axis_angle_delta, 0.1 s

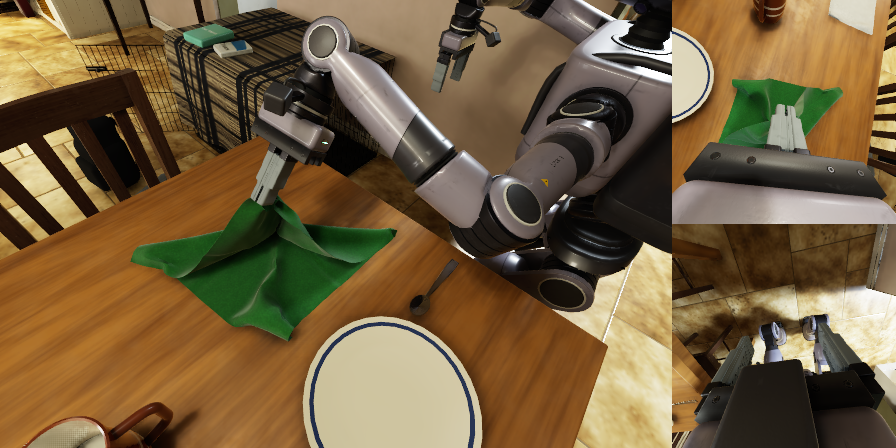R 403 18 889, 0 0 -100, 0 -100 0, 94. L 333 697 951, 2 60 -80, 99 12 11, 2. Camera 39 888 1278, 42 -51 -75, -73 -68 6

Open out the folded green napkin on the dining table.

right position: 0.0 0.0 0.0
left position: 2.7 -2.0 2.0; rotation: 0.23 -0.05 -0.97 9.1; gripper: 0.0
